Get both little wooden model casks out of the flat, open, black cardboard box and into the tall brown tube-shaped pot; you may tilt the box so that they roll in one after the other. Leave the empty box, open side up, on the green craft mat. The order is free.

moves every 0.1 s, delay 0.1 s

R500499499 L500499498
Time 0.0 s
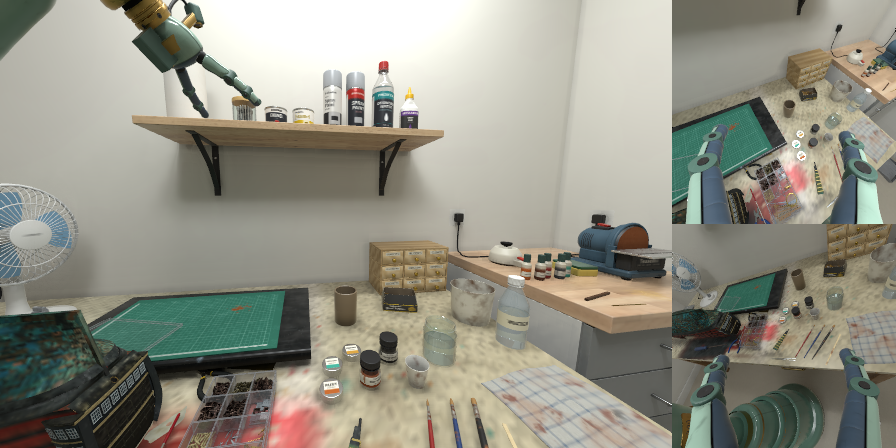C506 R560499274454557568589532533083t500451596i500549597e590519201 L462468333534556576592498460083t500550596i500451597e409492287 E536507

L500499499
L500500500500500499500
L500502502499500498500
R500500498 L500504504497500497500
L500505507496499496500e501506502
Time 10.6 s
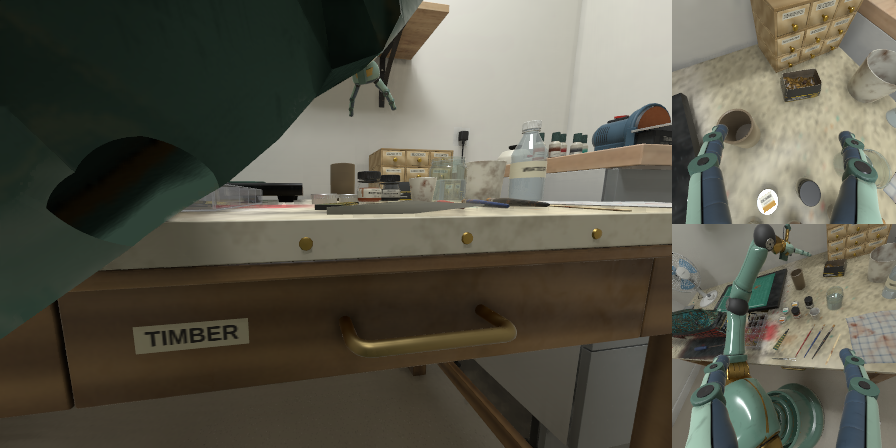C507 R556411269455557569589532532083t500450596i500549597e590447236 L520451386528571565592500460083t500550596i500451597e467453322 E536507

Re498502502 Le506504501
hold
R500501500e499503501 Le505504501
Re499502501
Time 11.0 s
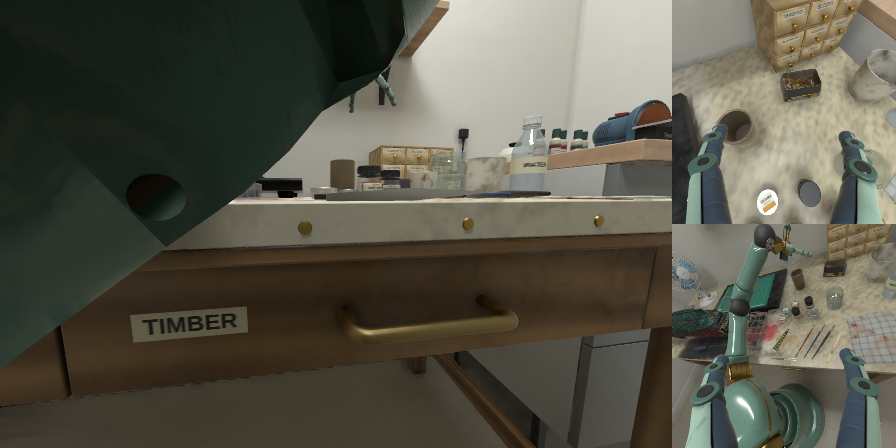C507 R555408274453557568588532534083t500450596i500549597e590444242 L517447390527571565593500462083t500550596i500451597e466451325 E536507

R500500499
hold
hold
hold
E500581
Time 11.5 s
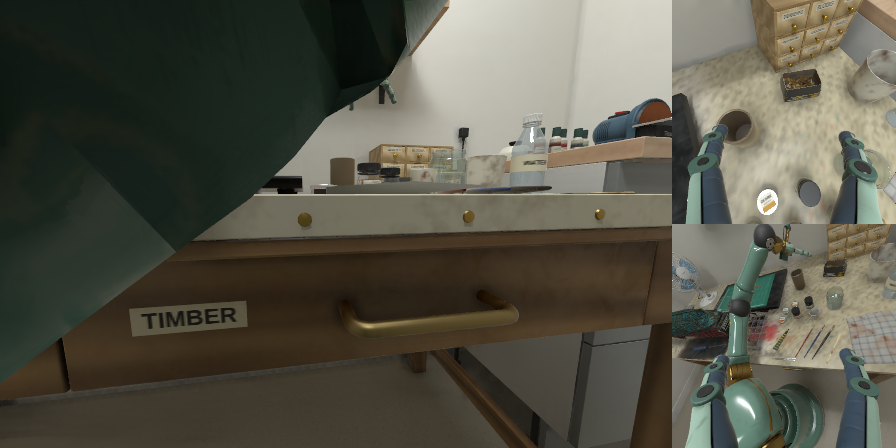C507 R555407274453557568588532534083t500450596i500549597e589443242 L517446390527571565593500462083t500550596i500451597e467450325 E536507

hold
hold
hold
hold
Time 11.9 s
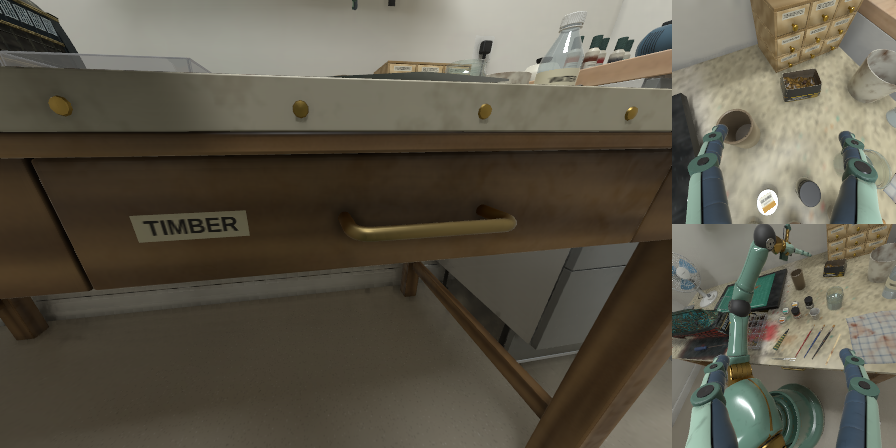C521 R555399266454557568589532534083t500450596i500549597e588436234 L517439383527571565592500461083t500550596i500451597e467443318 E536522

hold
Lt500496500i500506500
Lt500494501i500514501
Lt500482504i500526502
Lt500470503i500533499
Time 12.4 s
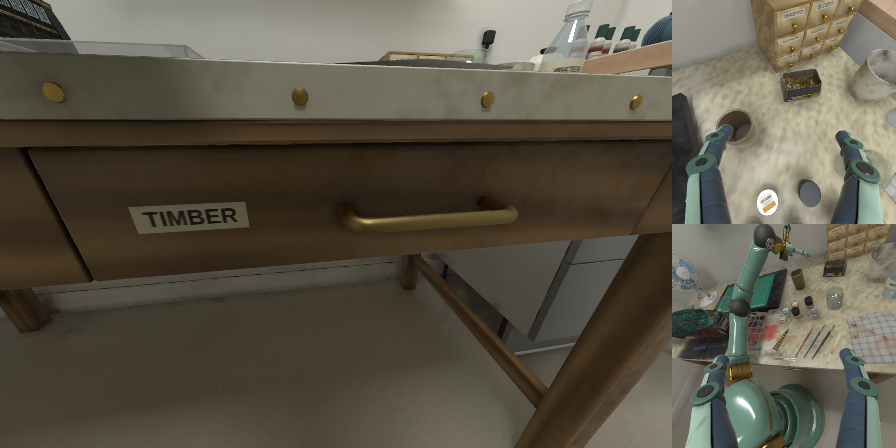C523 R555399267454557568589532534083t500450596i500549597e588435234 L517439383527571565592500461078t500546597i500457597e467443318 E536523

Lt500468500
Lt500467492
Lt500469485
Lt500473479
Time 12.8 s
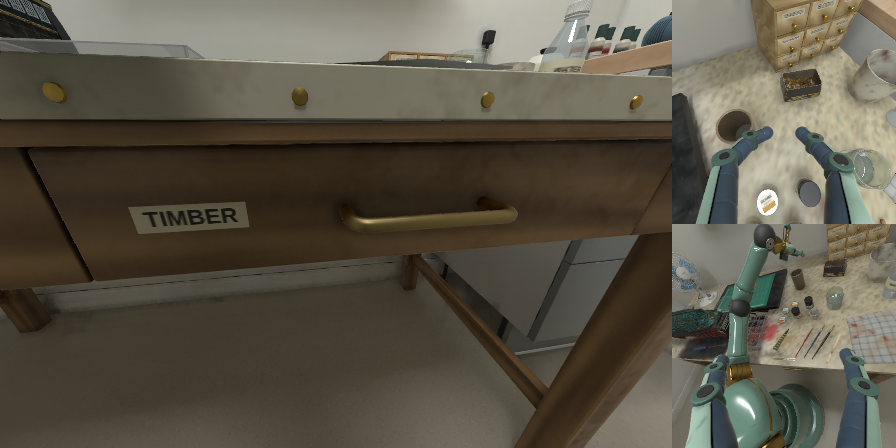C523 R555399267454557568589532534083t500450596i500549597e588435234 L517439383527571565592500461011t500510598i500488597e467443318 E536523

Lt500482477i500501500
Lt500489484
Lt500496491
Lt500498493
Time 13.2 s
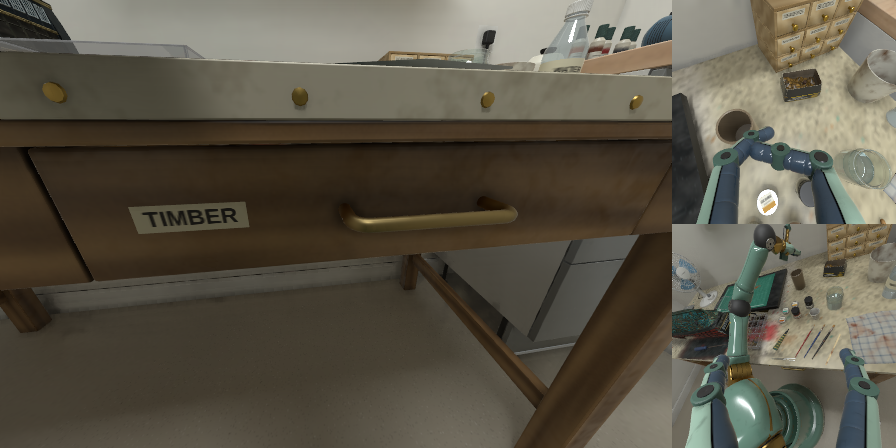C523 R555399267454557568589532534083t500450596i500549597e588435234 L517439383527571565592500461000t500483576i500487597e467443318 E536523

hold
L501502502502502502500
L505508509505506505500t500498496
L511517517510512511500e508507503
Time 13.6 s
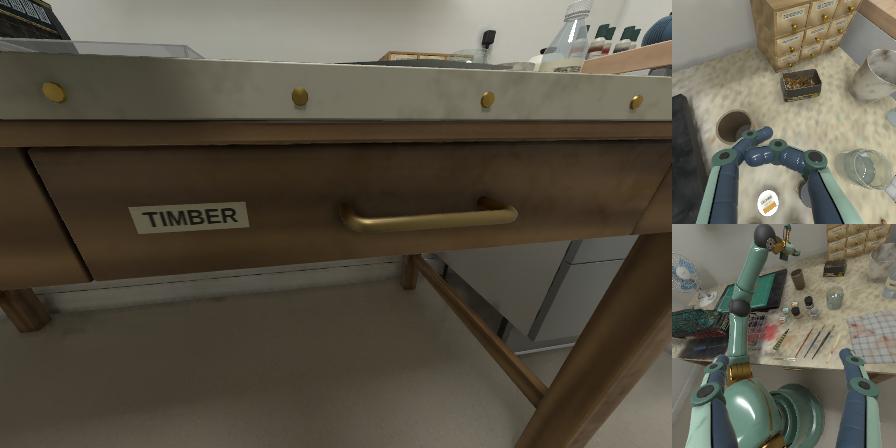C523 R555399267454557568589532534083t500450596i500549597e588435234 L517439384527570566592501460000t500483572i500486597e467443318 E536523

L515525525515518517500e512508504
L517531531520522523500e515511505
L517535534524525527500e518515507
L516537533527527531500t500499498e518518507
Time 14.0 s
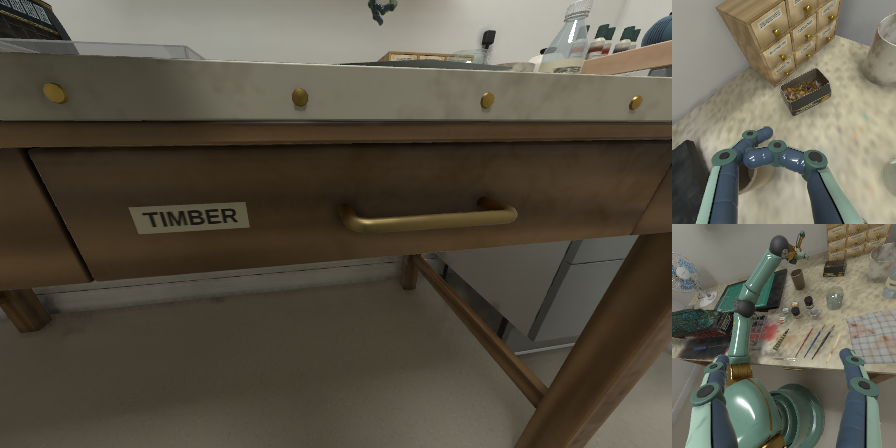C523 R555399267454557568589532534083t500450596i500549597e588435234 L523449395528563573575532443000t500482571i500486597e471446320 E536523

L514537530529527534500e516519505
L512533524529526534500e515518505
L510528518526523531500e514517503
L508523512522519526500e512515502
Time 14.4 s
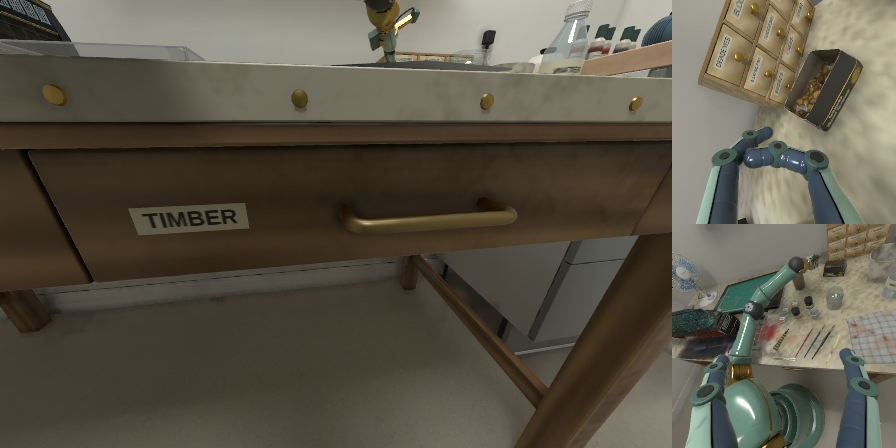C523 R555399267454557568589532534083t500450596i500549597e588435234 L530465409533545583523582447000t500482571i500486597e477453323 E536523

L505516506517514519500
L503508502510508511500
L500502499504503505500
L500500497t500499499
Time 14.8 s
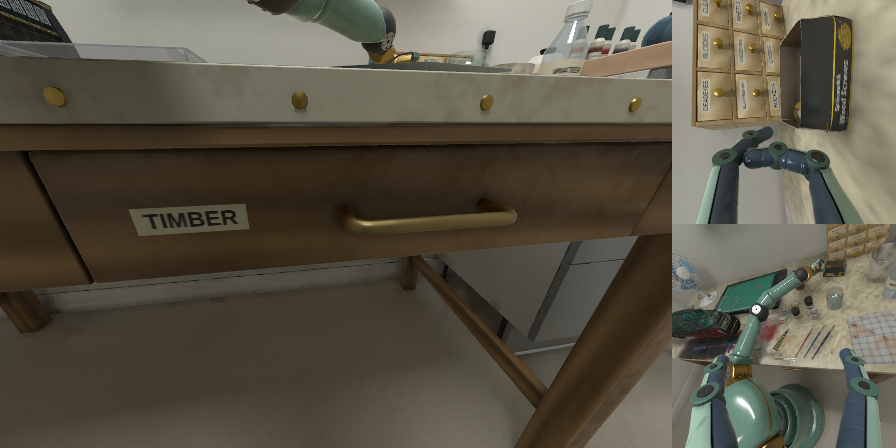C523 R555399267454557568589532534083t500450596i500549597e589435234 L533473413539534585487594468000t500482571i500487597e480458324 E536523

L499499497
hold
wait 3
L499499497
hold
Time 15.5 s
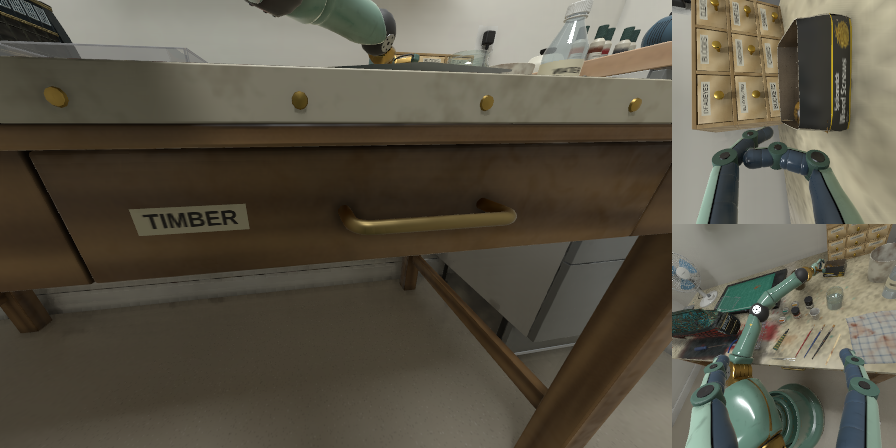C523 R555399267454557568589532534083t500450596i500549597e589435234 L533473413539534585485594469000t500482571i500487597e480458324 E536523

hold
hold
hold
L502505501499500500500
L505511505498499501500
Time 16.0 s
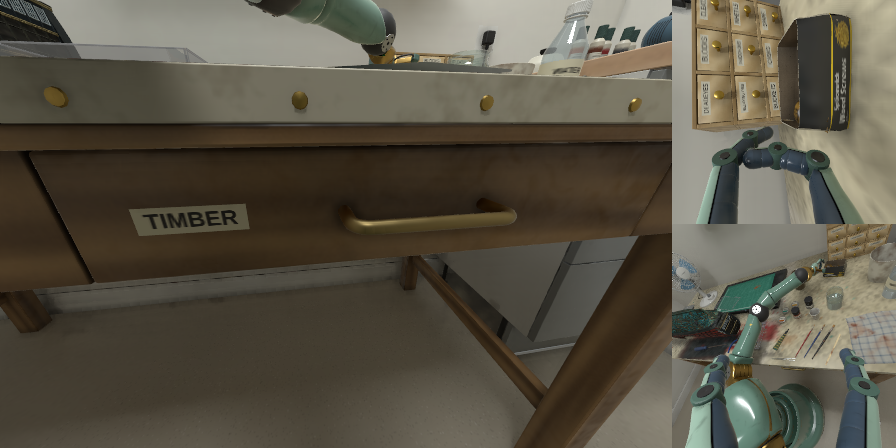C523 R555399267454557568589532534083t500450596i500549597e589435234 L533473413539535585486594469000t500482571i500487597e479458324 E536523

L505513505
L502512502499499500500
L500511500
L499510498501500499500
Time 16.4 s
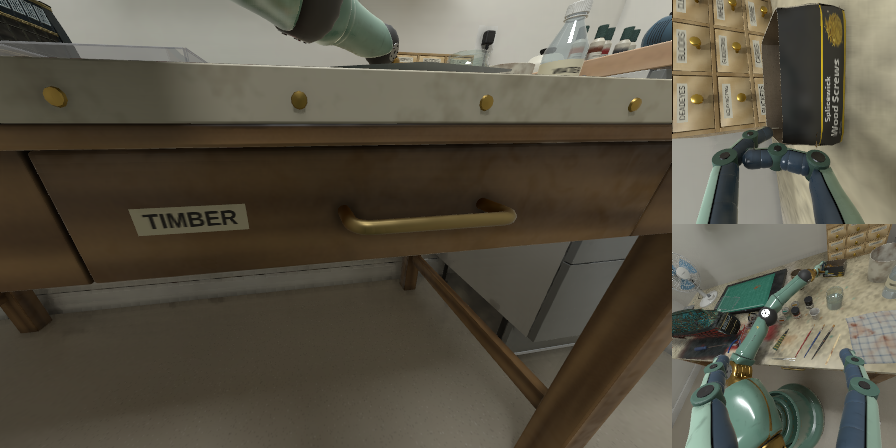C523 R555399267454557568589532534083t500450596i500549597e588435234 L535479416538537585485593466000t500482570i500487597e488464323 E536523

L499506496
hold
hold
hold
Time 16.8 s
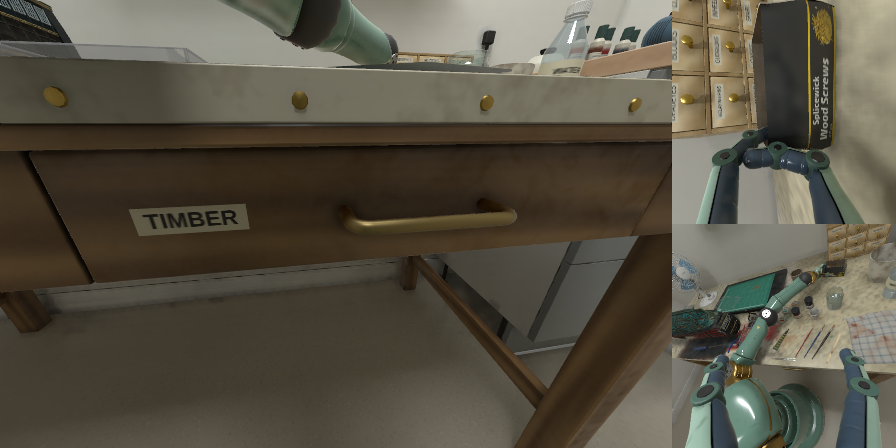C523 R555399266454557568589532534083t500450596i500549597e589435234 L535481416538536585486593467000t500482571i500487597e487466324 E536523

L496499493499500501500
L493499489497499502500
L490498486495499502500
L490498484494499502500i500506499
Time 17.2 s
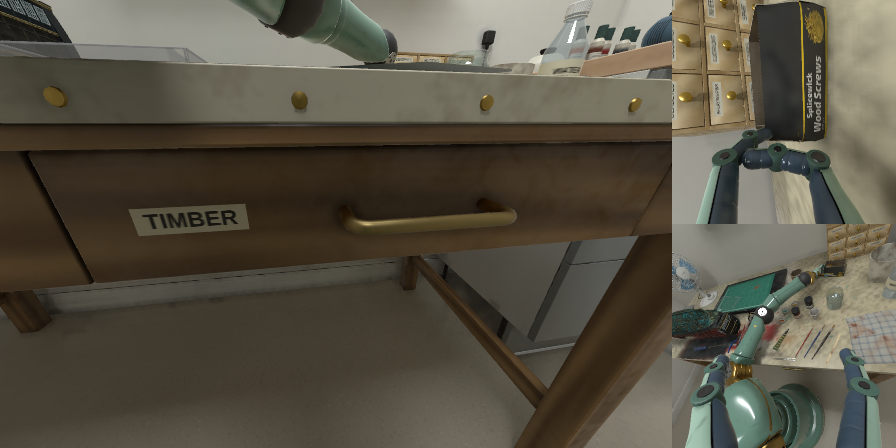C523 R555399266454557568589532534083t500450596i500549597e589435234 L533481414537539584484592464000t500482570i500486598e483463324 E536523

L489498481493499503500i500510497
L489498479492499504500
L490498479491498504500
L492498479491498503500
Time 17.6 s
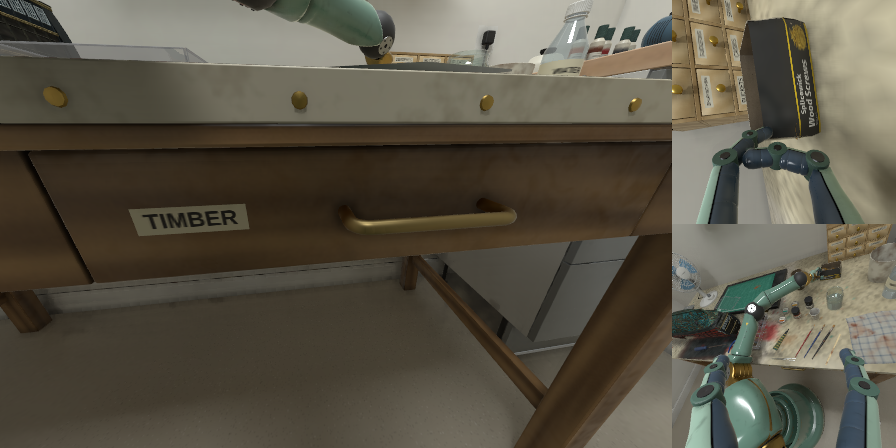C523 R555399266454557568589532534083t500450596i500549597e588435234 L530481408534548581481588456000t500482570i500486598e474457324 E536523

L493498479491499503500
L494498480491499504500
L495498481491499504500i500509498
L496498481491499504500
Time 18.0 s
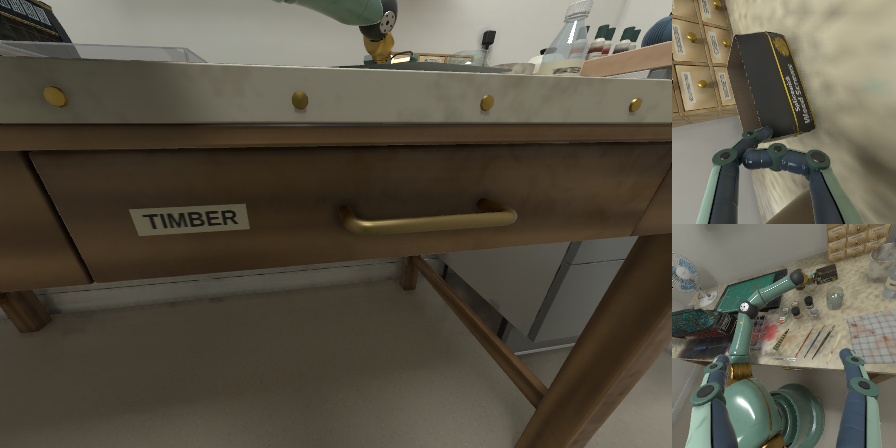C523 R555399267454557568589532534083t500450596i500549597e589435234 L526481398529562573477578442000t500482570i500486598e468453323 E536523

L497497481491500504500
L497497480491501503500i500510497
L498497478491501503500
L499497476491501504500
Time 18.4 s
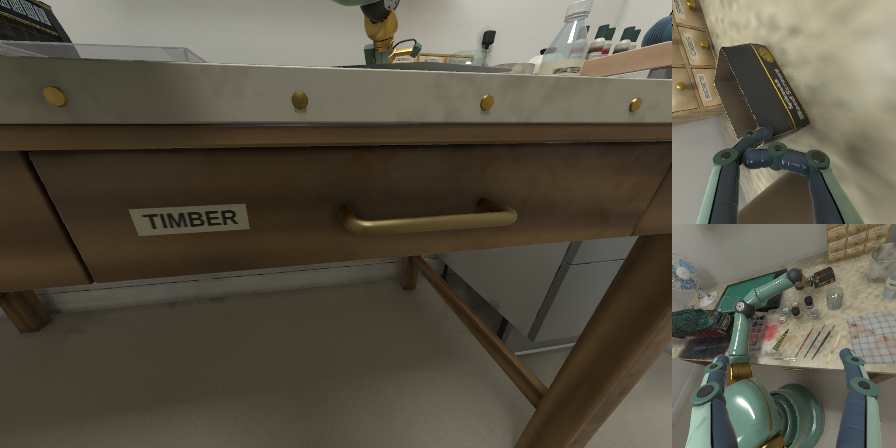C523 R555399267454557568589532534083t500450596i500549597e589435234 L525480391526572565474570433000t500482570i500486598e466450322 E536523

L501497474491501504500
L502497475491501504500
L503496481493501503500e505493497
L504495488495501501500i500509498
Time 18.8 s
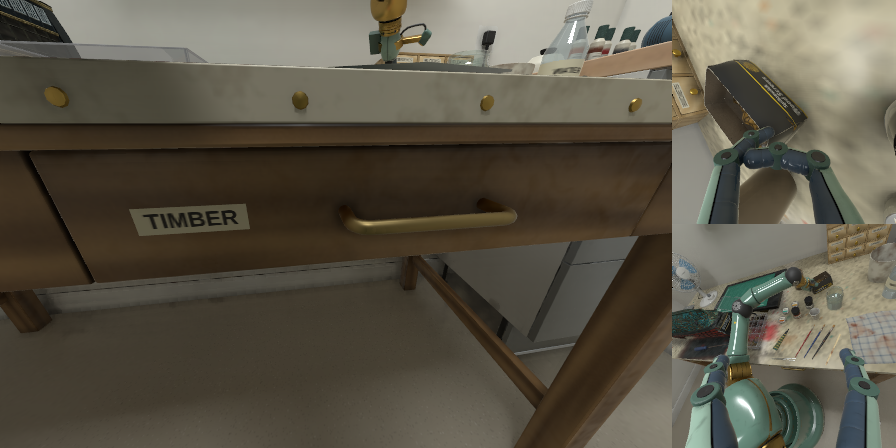C523 R555399267454557568589532534083t500450596i500549597e589435234 L525480381522581554469558425000t500483571i500487597e464448321 E536523

L502496494
hold
hold
hold
hold
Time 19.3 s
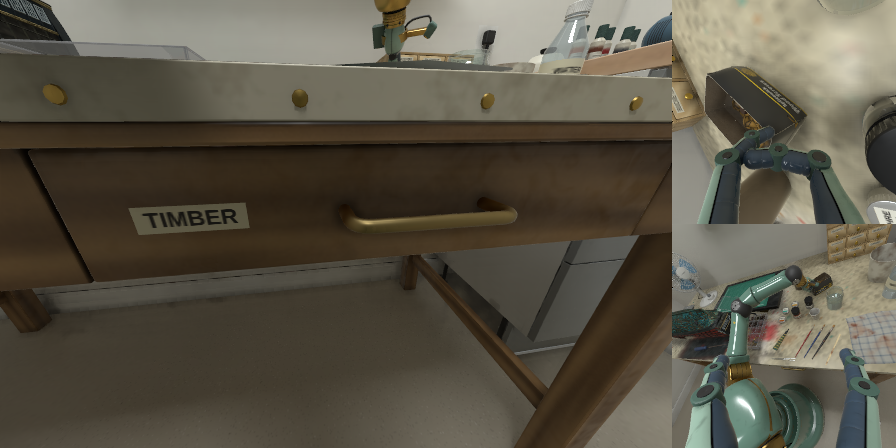C523 R555399267454557568589532534083t500450596i500549597e588435234 L527478378522584550468555423000t500483571i500488598e465446320 E536523

Li500509497
L500498500
hold
Li500509498
Li500509498
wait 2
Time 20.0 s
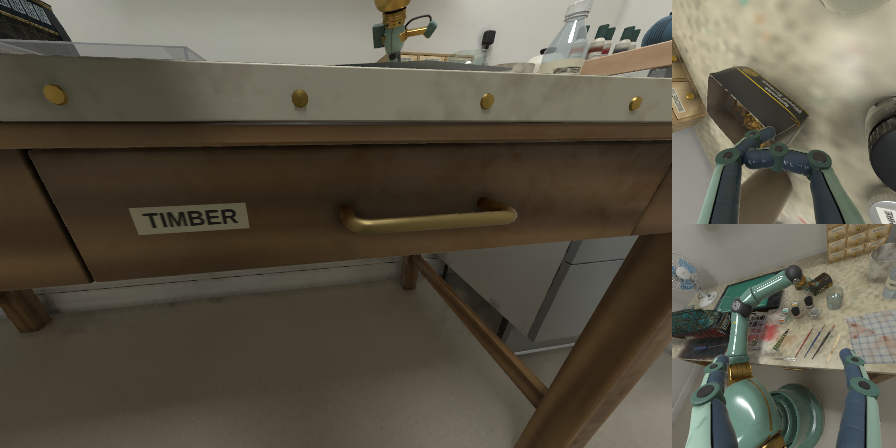C523 R555399267454557568589532534083t500450596i500549597e588435234 L527478379522584550468555423000t500483570i500488598e465446320 E536523

R499495498e499497500 L500495499e502505503
R498487497e498490499 L499487498e502507505
R498480496e497483498 L498479498501500500500e502503505
R498476497501500499500e496478497 L498474499e505499503
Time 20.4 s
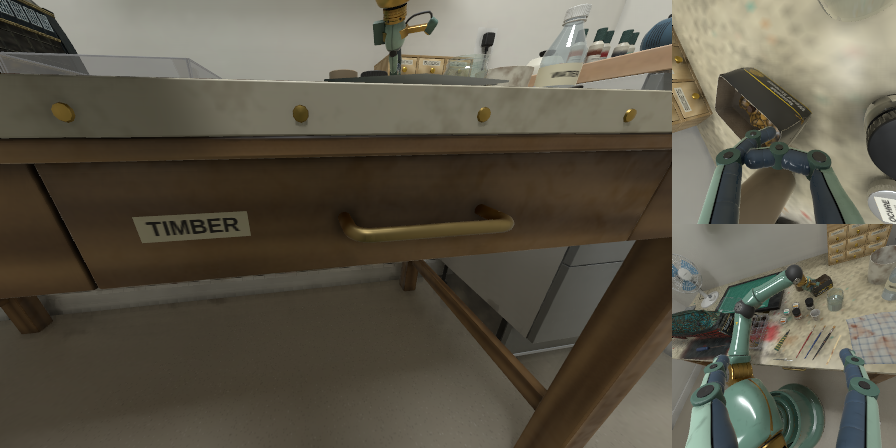C523 R557399270453557568588532534083t500450596i500549597e591437238 L529478383522584550468555423000t500483571i500489598e468451325 E536523

R499475498e495478497 L500474499e507495502
R500477499e496480498 L500477499e508493500
R500480499e497482499 L500479499e507491500
R500480499e498483499 L500480499e507491499
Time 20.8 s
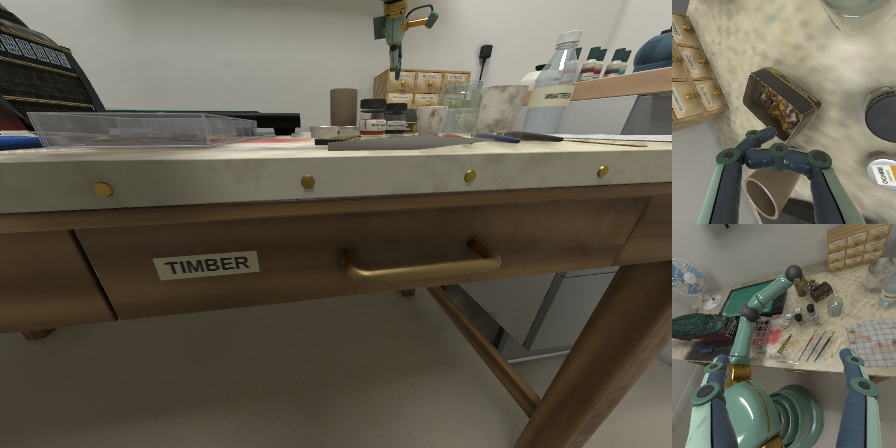C524 R555397268455556569589531533083t500450596i500549597e586435234 L529476382523583550467555424000t500483571i500489598e469457326 E536523

R500480499e498482499 L500480498e507489499
R500480500e498482499 L499480498e507489498
R500481500e498483499 L499481499e508490498
R500482500e499484499 L500482500e509490498
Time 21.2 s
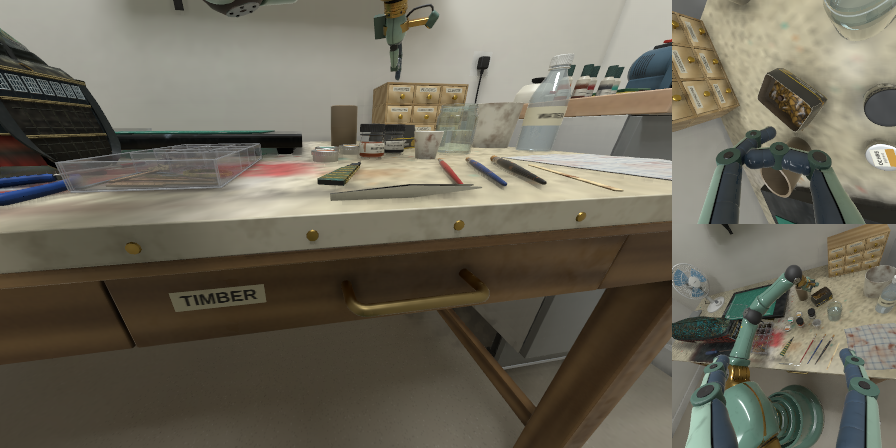C523 R558397271455556569589531533083t500450596i500549597e587435236 L531476384522583551467555423000t500483571i500489597e472461327 E536523

R500481500e498483500 L501482499e510491498
R501483500e499485501 L500484499e510493498
R501489500499500500500e502490502 L499490499e509497498
R501496500 L500497499499500500500e508502499
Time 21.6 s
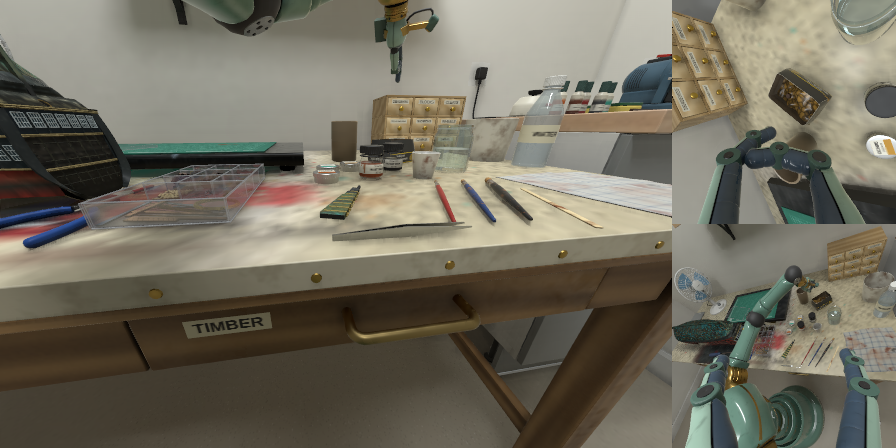C524 R559400271454557569589531534083t500450596i500549597e588437235 L531479384522583551468555423000t500483571i500489597e475467325 E536523

Le507504500
hold
hold
hold
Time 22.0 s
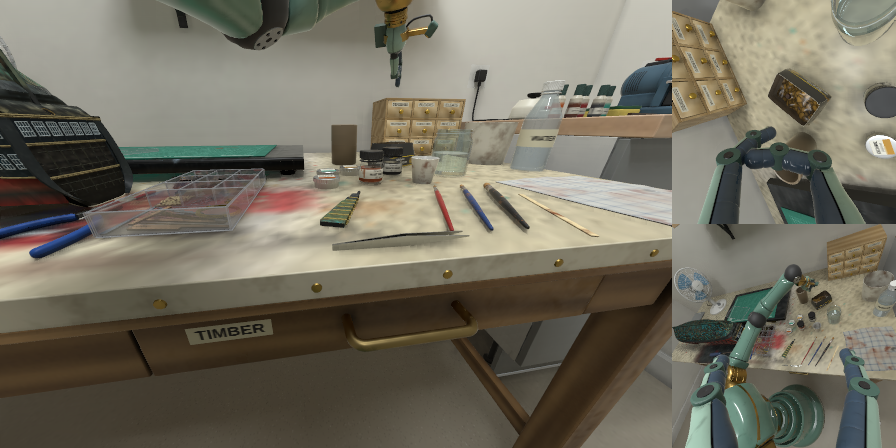C524 R556402274454557568589532533083t500450596i500549597e585439238 L528482386522584550468554422000t500483571i500489597e474471327 E536523

L499500500500498498500t500511516i500496499
L499503501498496496500t500537525i500484499
L499505502496493493500t500548523i500472499
L500507503496491490500t500545513i500466500
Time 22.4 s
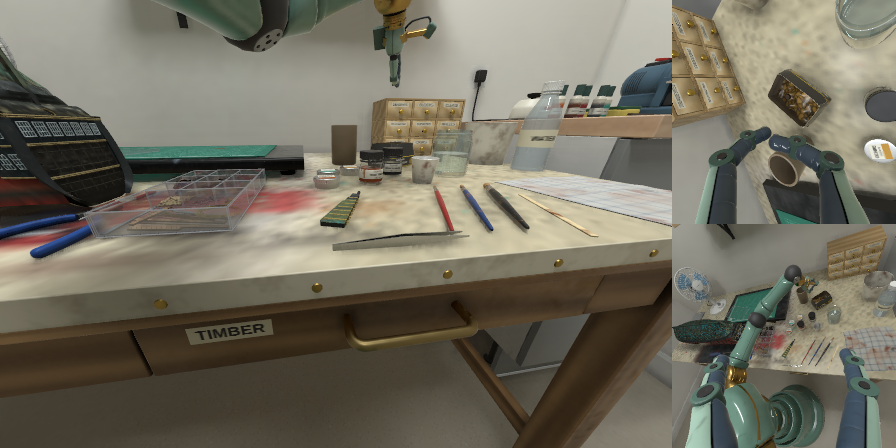C524 R556402274454557568589531533083t500450596i500549597e585439238 L528483387523584549473554420012t500504591i500481597e473471328 E536523

L500508504495490488500t500534502
L499508504495489488500
L499509504494489487500t500511498
L499509505494489487500t500505499
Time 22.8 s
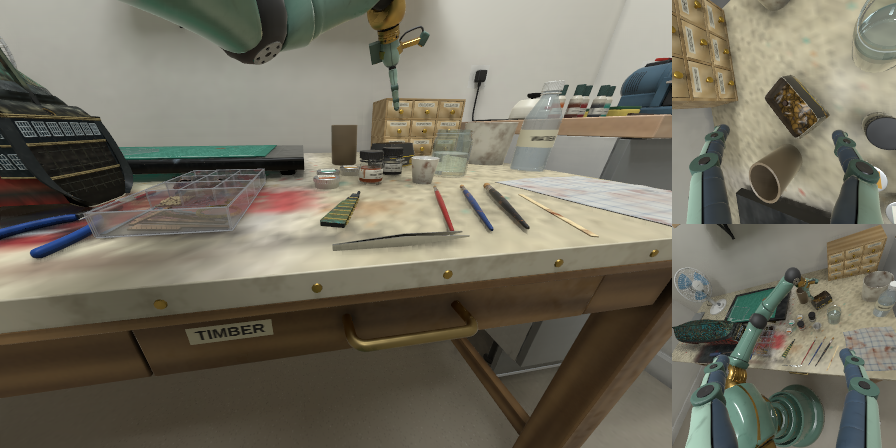C524 R556402274454557568589531533083t500450596i500549597e585439238 L528487389530583547496550414083t500546597i500451597e473474328 E536523

L499509505494488487500
L499509504495488488500
L499508504495489488500
L499509504494489487500
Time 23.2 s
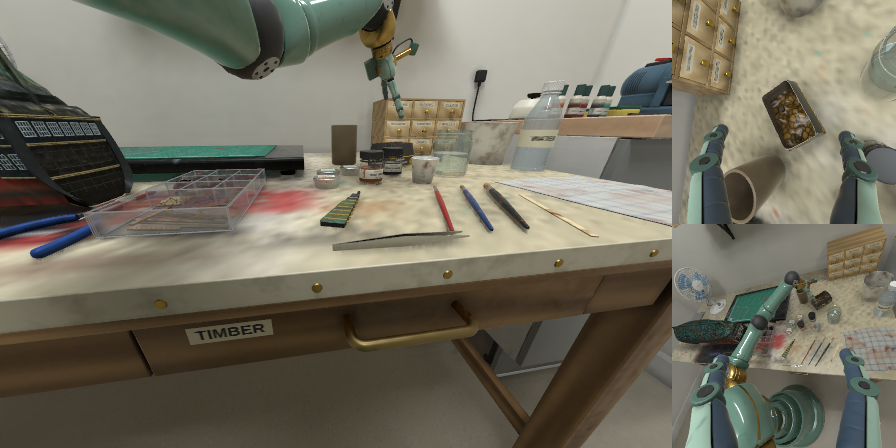C524 R556402274454557568589531533083t500450596i500549597e585439238 L528491392538581546520541411083t500550596i500451597e472478328 E536523

L499509504494488487500
L499509504494488487500
L500509504495489487500
L500509505495489487500
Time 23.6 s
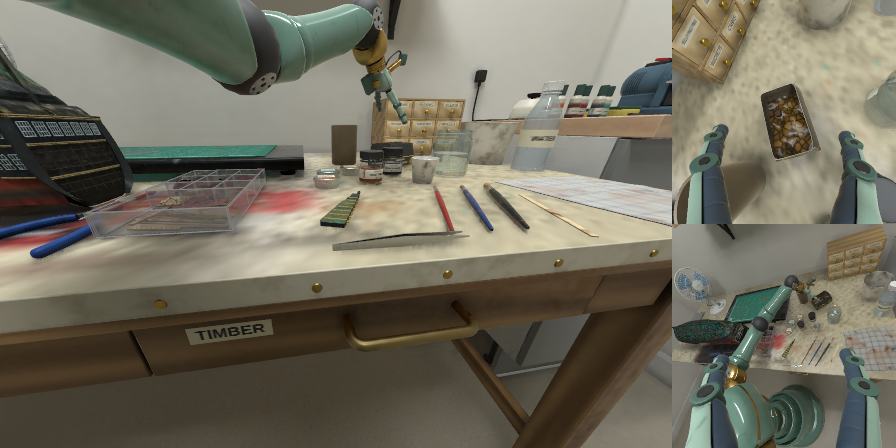C524 R556402274454557568589531533083t500450596i500549597e585439238 L528495394545576546542527413083t500550596i500451597e470482328 E536523

L499509504494489488500
L499509504494489488500
L499508504495490489500
L500507503496491490500
